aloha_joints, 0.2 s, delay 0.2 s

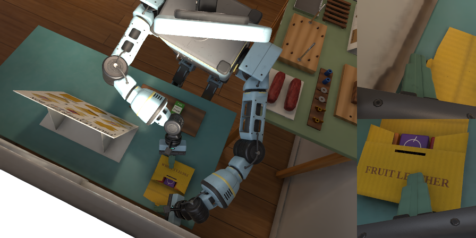R joints 119 -4 -104 87 -131 59 76, 539 169 49, 54 35 -77, 52 -85 -2, 0. L joints 94 32 -59 54 -83 58 -66, 721 220 18, 36 -60 -71, -92 -37 -15, 0. Torso joints 354. Base. Camera 730 220 1069, -36 -13 -93, -54 84 9
[1.637, 0.553, -1.023, 0.941, -1.456, 1.017, -1.150, 0.00, 2.069, -0.067, -1.821, 1.512, -2.284, 1.028, 1.322, 0.00, 0.354, 0.000, 0.000, 0.000]

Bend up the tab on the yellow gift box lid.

[1.642, 0.557, -1.026, 0.946, -1.448, 1.043, -1.125, 0.00, 2.053, -0.076, -1.836, 1.485, -2.276, 1.023, 1.311, 0.00, 0.353, 0.000, 0.000, 0.000]
